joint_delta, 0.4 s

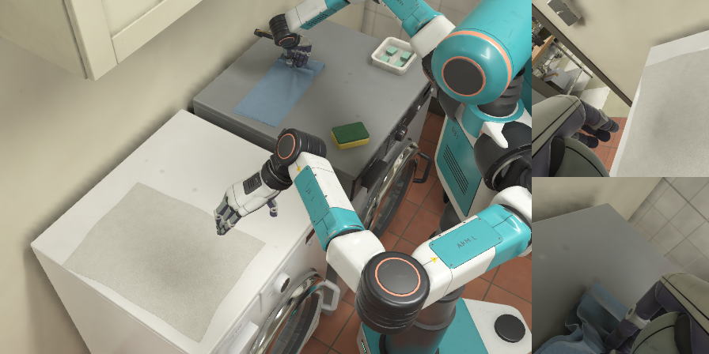R joints -45 97 2 74 73 -67 130, 249 -742 26, 0 0 -100, -63 -78 0, 0, tips 15 38 123, 20 52 120, 4 50 124, -13 48 120, -28 50 106. L joints 96 27 -91 110 57 -86 85, 521 -2 239, 0 0 -100, -100 0 0, 93, tips 15 10 122, 21 -103 119, 4 -105 123, -13 -106 119, -28 -102 98. Torso joints 464. Camera 613 713 1207, -12 -64 -76, -98 19 0

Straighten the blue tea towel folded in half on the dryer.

R704552285541539488495500t505534481i499482492m501488494r500501500l500501500 L499500500500498500500500 T501
